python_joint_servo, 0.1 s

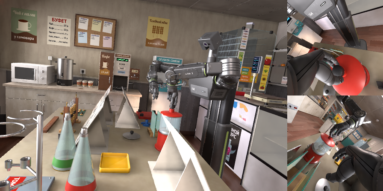R joints 103 58 -113 124 104 -25 -24, 434 -78 271, 11 24 -96, 23 94 26, 44, tips 13 10 104, 20 67 105, 5 68 105, -8 34 56, -18 33 50. L joints 109 46 -113 107 125 -73 -84, 424 151 274, 15 14 -98, 70 68 21, 29, tips 13 -15 105, 21 -56 106, 5 -56 107, -8 -34 55, -18 -33 50. Torso joints 761. Base. Camera 1040 1119 508, -39 -90 -17, -92 38 11
right.servo_j([1.789, 1.013, -1.976, 2.161, 1.822, -0.435, -0.412])
right.gripper.move(0.044)
right.move_thumb(0.013, 0.010, 0.104)
right.move_index(0.020, 0.067, 0.105)
right.move_middle(0.005, 0.068, 0.105)
right.move_ring(-0.008, 0.034, 0.056)
right.move_little(-0.018, 0.033, 0.050)
left.servo_j([1.898, 0.797, -1.966, 1.875, 2.186, -1.278, -1.472])
left.gripper.move(0.029)
left.move_thumb(0.013, -0.015, 0.105)
left.move_index(0.021, -0.056, 0.106)
left.move_middle(0.005, -0.056, 0.107)
left.move_ring(-0.008, -0.034, 0.055)
left.move_little(-0.018, -0.033, 0.050)
torso.move(0.761)
base.move(0.000, 0.000, 0.000)

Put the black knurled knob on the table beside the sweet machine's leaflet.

right.servo_j([1.791, 1.013, -1.974, 2.161, 1.825, -0.437, -0.412])
right.move_middle(0.005, 0.067, 0.105)
right.move_ring(-0.009, 0.034, 0.056)
left.servo_j([1.927, 0.817, -1.999, 1.894, 2.187, -1.216, -1.363])
left.gripper.move(0.013)
left.move_thumb(0.014, -0.034, 0.100)
left.move_index(0.019, -0.054, 0.103)
left.move_middle(0.005, -0.053, 0.103)
left.move_ring(-0.008, -0.034, 0.052)
left.move_little(-0.018, -0.033, 0.048)
torso.move(0.759)
